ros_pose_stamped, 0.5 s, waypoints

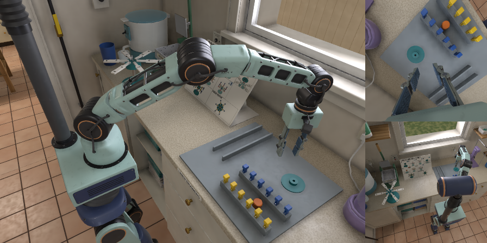R 583 -311 152, -1 1 -100, -88 47 1, 46. Base. Camera -55 -664 793, 39 67 -63, 86 -51 0
pose: {position: {x: 0.5832, y: -0.3109, z: 0.1518}, orientation: {x: 0.513, y: -0.858, z: -0.007, w: 0.003}}
gripper: {position: 0.0456}
base: {forward: 0.0000, left: 0.0000, turn_left: 0.000}

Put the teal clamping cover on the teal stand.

pose: {position: {x: 0.6032, y: -0.3601, z: 0.0659}, orientation: {x: 0.513, y: -0.858, z: -0.003, w: 0.001}}
